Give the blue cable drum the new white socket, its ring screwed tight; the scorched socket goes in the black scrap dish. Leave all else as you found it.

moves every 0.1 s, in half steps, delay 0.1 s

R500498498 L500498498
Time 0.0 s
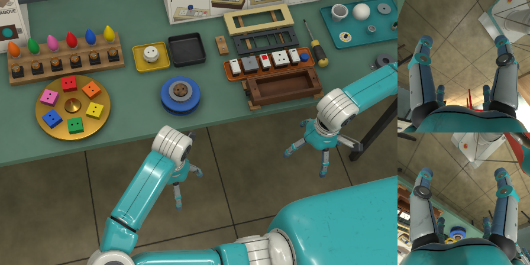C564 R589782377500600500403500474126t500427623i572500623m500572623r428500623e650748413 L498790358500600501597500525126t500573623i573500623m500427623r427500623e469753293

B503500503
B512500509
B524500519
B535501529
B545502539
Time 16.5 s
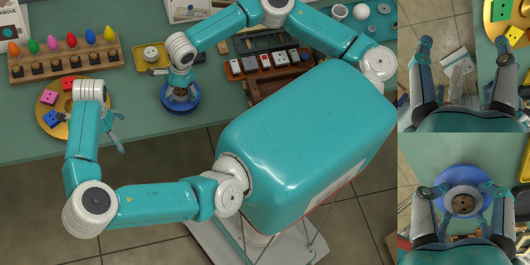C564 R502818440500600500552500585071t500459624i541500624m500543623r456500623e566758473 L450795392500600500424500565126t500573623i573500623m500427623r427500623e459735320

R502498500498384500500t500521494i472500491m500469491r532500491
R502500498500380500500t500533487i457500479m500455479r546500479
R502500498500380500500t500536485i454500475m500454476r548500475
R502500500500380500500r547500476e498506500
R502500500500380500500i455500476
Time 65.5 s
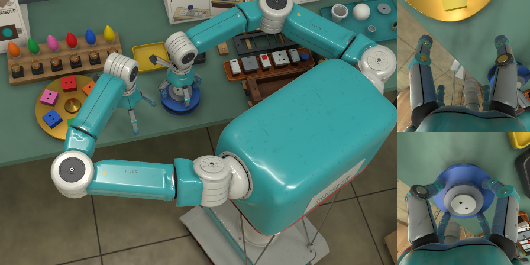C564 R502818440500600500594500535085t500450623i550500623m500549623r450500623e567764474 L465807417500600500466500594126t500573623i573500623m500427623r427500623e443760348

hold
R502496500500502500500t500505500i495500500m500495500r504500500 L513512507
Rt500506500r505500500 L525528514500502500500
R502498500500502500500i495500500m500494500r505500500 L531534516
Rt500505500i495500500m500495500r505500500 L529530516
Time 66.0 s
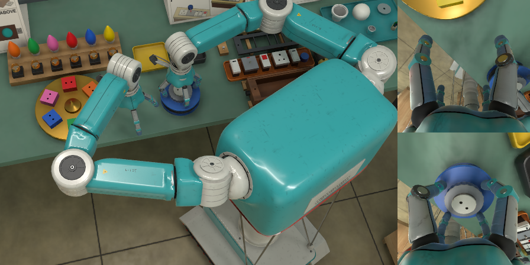C564 R502818440500600500594500534079t500454623i547500623m500546623r453500623e567764474 L468810419500600500467500594126t500573623i573500623m500427623r427500623e443762350

R500496498500502500500t500505500i495500500m500495500r505500500 L531526518
R500496498500504500500t500505500i495500500m500495500r505500500 L532522520
R500496498500508500500t500501500i495500500m500500501r505500500 L523520514
R502496498500520500500t500505499i492500499m500491499r508500499 L512518505
R502498498500558500500t500519495i473500492m500471492r528500492 L504516500
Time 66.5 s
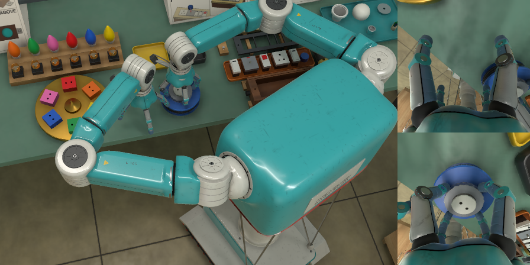C564 R502818440500600500595500531071t500459623i542500623m500543623r458500623e566764474 L475818424500600500467500594126t500573623i573500623m500427623r427500623e443767358

R502498498500594500500t500531488i457500481m500456480r543500481e500496500 L502514500
R500500498500612500500t500535486i453500476m500452476r547500476 Lr501500500
R500500498502616500500t500534486m500453476r545500477 L502510498r502500500
R500500498502616500500
R500500498500616500500e498498498 Lr503500501
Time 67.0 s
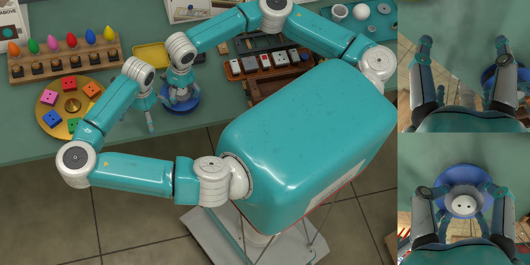C564 R502818440500600500588500452066t500461622i540500622m500540623r461500623e566764474 L475820424502600501467500595126t500573623i573500623m500427623r426500622e443768358

R500502498500618500500
R500500498502618500500 Lr504500502
R500500498502618500500 Lr504500502
R500500496500616502500e500496500
R500500496500616502500 Lr505500502
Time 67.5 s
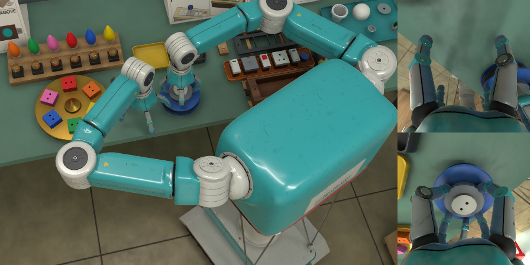C564 R502818440500600500498500400066t500461622i540500622m500540622r461500623e566764474 L476820424503600501467500594126t500573623i573500623m500427623r426500622e443768357

R500500496500616500500
R500500496500616500500e496498496
R498500498500618500500 Lr505500502
R498500496502616500500
R498500496502616500500e500496496
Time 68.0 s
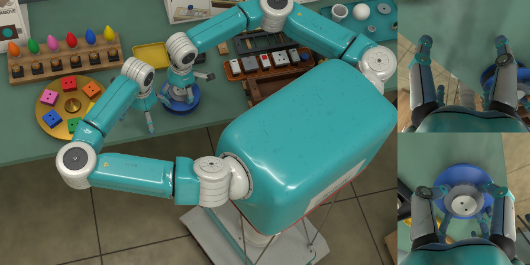C564 R502818440500600500411500455066t500461622i540500622m500540623r461500623e567763475 L476820424503600501467500594126t500573623i573500623m500427623r426500622e443769357

R498500498500616500500
R498500498500612500500 Lr505500503
R498500498500586500500e500494498 Lr506500503
R498500498500558500500
R498500498500546500500
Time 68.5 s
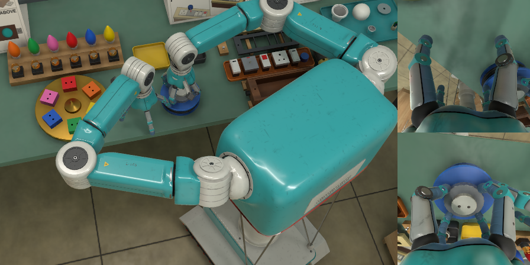C564 R502818440500600500415500553066t500461622i540500622m500540622r460500623e567761474 L476820424503600501467500594126t500573623i573500623m500427623r427500623e443768357

R498500500502542500500
R494500502502530500500
hold
hold
R492500507500506500500t500526491i463500485m501463485r537500485 Lr503500501
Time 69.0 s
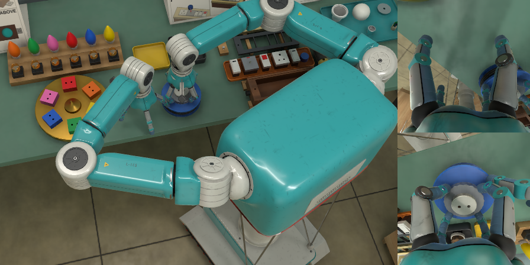C564 R503818439500600500427500569066t500461622i540500623m500540622r460500623e567762474 L475820424503600502466499594126t500573623i573500623m500427623r429500624e443768357

R494498506502504500500t500509498i486500497m500486497r514500497 Lr502500500
R496498502502502500500t500499500i501500500m500501500r499500500 L504500498
R498492498502500500500t500498500i502500500m500502500r498500500 L502488496r502500500
R500472498t500498500i503500500m500503500r498500500 L491474489r501500500
R504448500t500497500i504500500m500504500r497500500 L474462480r497500499
